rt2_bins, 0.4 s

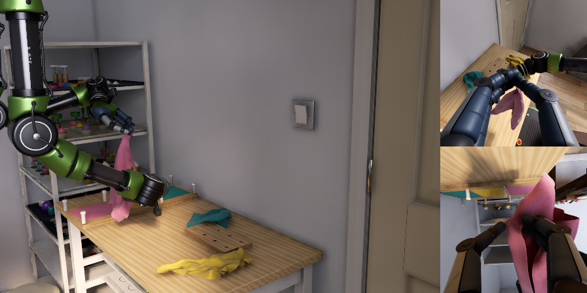R 404 -35 933, 0 94 -34, -100 -1 -3, 25, tips 0 -22 145, 12 20 146, -12 21 147. L 379 -44 1145, 32 -78 -54, -92 -39 0, 0, tips 0 4 145, 12 0 146, -12 -4 148. Base. Camera -204 -1303 1383, 59 78 -21, 80 -60 -3

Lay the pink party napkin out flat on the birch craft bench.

0 130 129 131 128 128 128 203 128 128 128 128 128 128 128 128 128 128 128 128 128 128 128 255 128 128 128 128 128 128 128 128 128 128 128 128
